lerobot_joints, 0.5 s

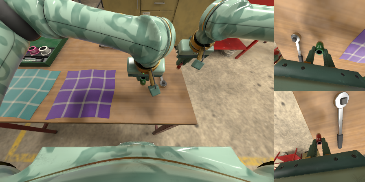R joints 116 51 -99 120 109 -96 100, 520 -211 73, 31 0 -95, 1 100 0, 17. L joints 114 8 -93 115 117 -109 142, 426 -28 76, 31 0 -95, 1 100 0, 27. Torso joints 216. Base. Head 0 60. Camera 188 0 381, 50 0 -87, 0 -100 0
{"right_j1.pos": 115.9, "right_j2.pos": 51.2, "right_j3.pos": -98.9, "right_j4.pos": 120.0, "right_j5.pos": 108.7, "right_j6.pos": -96.1, "right_j7.pos": 99.7, "right_grip.pos": 15, "left_j1.pos": 113.8, "left_j2.pos": 8.1, "left_j3.pos": -92.6, "left_j4.pos": 115.0, "left_j5.pos": 116.5, "left_j6.pos": -109.3, "left_j7.pos": 141.6, "left_grip.pos": 25, "t1.pos": 215.9, "forward.pos": 0.0, "left.pos": 0.0, "turn_left.pos": 0.0, "pan.pos": -0.1, "tilt.pos": 60.2}

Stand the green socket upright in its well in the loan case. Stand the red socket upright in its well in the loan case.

{"right_j1.pos": 120.5, "right_j2.pos": 37.2, "right_j3.pos": -97.6, "right_j4.pos": 108.8, "right_j5.pos": 116.6, "right_j6.pos": -99.2, "right_j7.pos": 103.0, "right_grip.pos": 0, "left_j1.pos": 114.6, "left_j2.pos": 22.5, "left_j3.pos": -87.6, "left_j4.pos": 116.6, "left_j5.pos": 121.4, "left_j6.pos": -113.3, "left_j7.pos": 130.5, "left_grip.pos": 0, "t1.pos": 217.2, "forward.pos": 0.0, "left.pos": 0.1, "turn_left.pos": 0.0, "pan.pos": -0.1, "tilt.pos": 60.2}
